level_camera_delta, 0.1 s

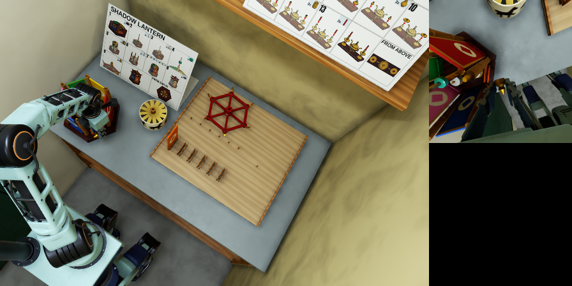R -316 1200 460, -9 100 -4, 76 4 -64, 25. Base. Camera 1321, 11 93 34, 99 -12 0

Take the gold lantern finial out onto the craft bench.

R512501479499500500475 B500500500
